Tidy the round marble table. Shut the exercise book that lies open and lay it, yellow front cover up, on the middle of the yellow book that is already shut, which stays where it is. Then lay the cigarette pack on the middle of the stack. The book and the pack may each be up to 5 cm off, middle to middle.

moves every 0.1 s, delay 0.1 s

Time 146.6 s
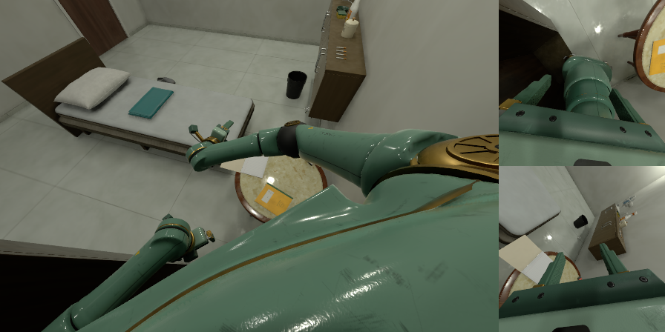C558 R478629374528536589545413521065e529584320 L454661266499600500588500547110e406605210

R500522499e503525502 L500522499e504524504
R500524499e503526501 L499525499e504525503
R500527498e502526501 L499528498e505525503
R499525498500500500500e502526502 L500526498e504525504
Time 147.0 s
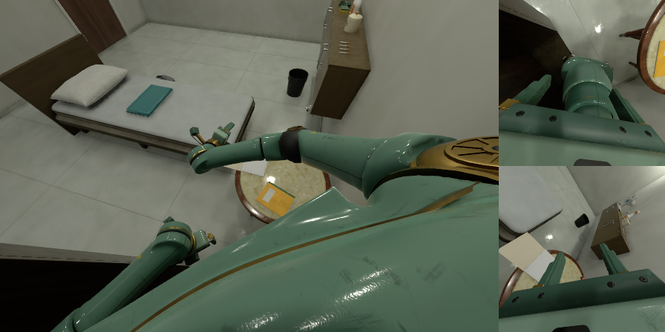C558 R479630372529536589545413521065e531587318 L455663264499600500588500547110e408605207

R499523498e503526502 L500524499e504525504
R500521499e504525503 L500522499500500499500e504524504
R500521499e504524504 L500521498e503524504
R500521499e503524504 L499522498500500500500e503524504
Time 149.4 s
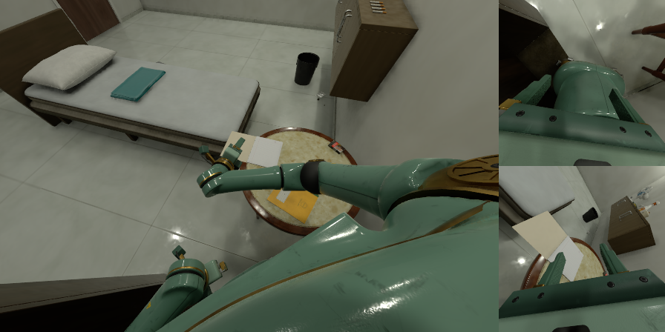C558 R490630352529537588545413521065e546600301 L467662244500600499588500547110e421609186

R500521499e502526503 L499522499e506524501
R500521499e502526503 L500521499e506524501
R500520499e503526503 L500521499e506523501
R499521499e502526502 L500522499e507523500
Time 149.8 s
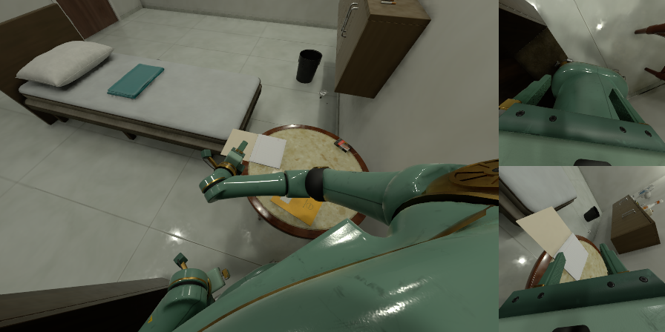C558 R493629347529537588545413522065e549602297 L469661239500600500588500547110e425608181

R500521499e502526502 L500522499e508523500
R500521498e502526502 L500521500e508523500
R500520499e502526502 L499522499e508522499
R500520499e502526502 L499521499e508522498
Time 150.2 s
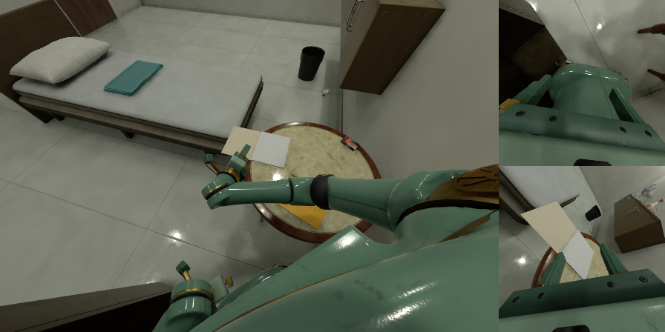C558 R495628342529537588545413522065e551604292 L472660235500600499588500547110e429608175

R499520499e502526502 L500521500e510522498
R499519499e502526501 L500521500e512521497
R500517499501500500500e502525501 L500519499e512520496
R500514499e502525501 L500516499501500500500e513519496
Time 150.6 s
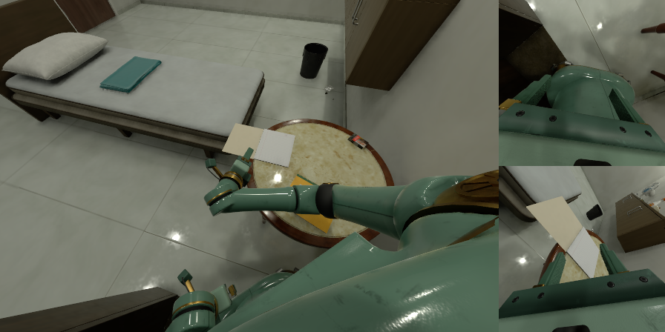C558 R498627337529537589545413521065e554606287 L474659230500600499588500547110e435607168

R500511499e502519500 L500512499e514515495
R499507499e501512499 L499509500e515509496
R500503499501500500500e501505499 L500505500e515504497
R500502499e502502499 Le512502498
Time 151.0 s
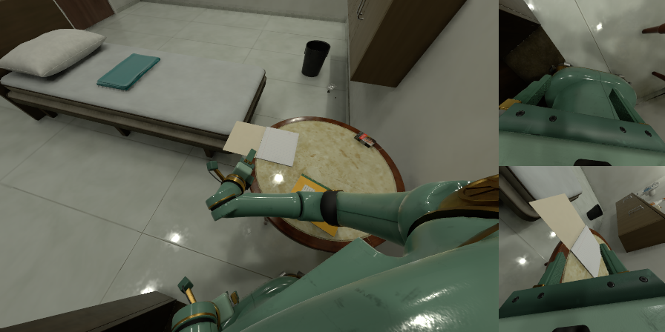C558 R499624335529536589545413521065e556607283 L476657227500600500588500547110e442605162

Re502500501
hold
hold
R498503501501500498500
R495506504502499496497
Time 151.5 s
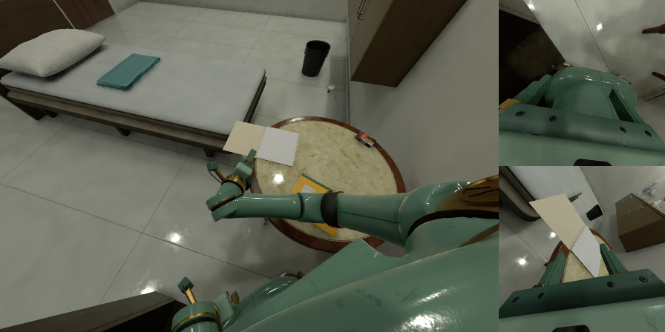C558 R499624335529536589544413520065e555607283 L476657227500600500588500547110e443605162

R491511508504497493500
R488515512506496490500
R486518515507496488500
R484519516507495487496
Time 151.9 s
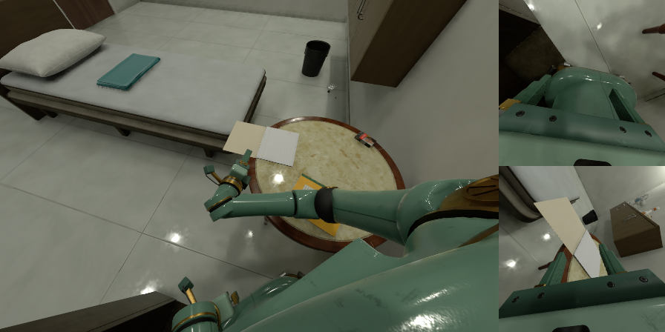C558 R495629340529525592533407515062e549605287 L476657227500600500588500547110e443605162

R484519516507495486500
R484519516507495486500
R484518514507495487500
R486516513506496489500
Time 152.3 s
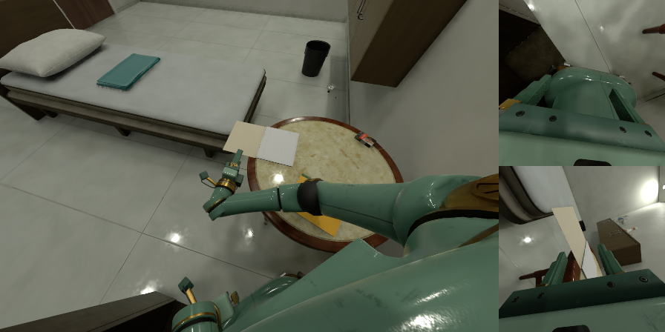C558 R488637347527509596511401506058e537601290 L476657227500600500588500547110e443605162

R490512509504497492500
R493507506502497495497
R496504502
R498502500500499499500
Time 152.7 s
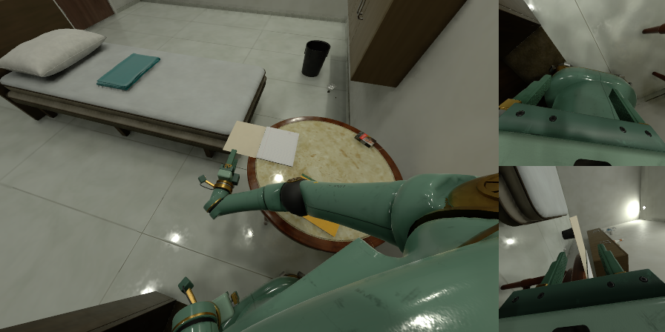C558 R485641351523500597500400500055e530599288 L476657227500600500588500547110e443605162

hold
R500500499500500500500
hold
hold
R501500503500500500495
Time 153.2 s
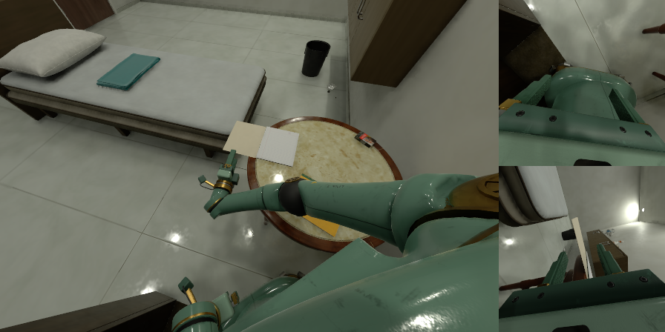C558 R484642351523500597500400500055e530599288 L476657227500600500588500547110e443605162

R503500508500500500480
R504500516
R505500521500500500493
R505500519
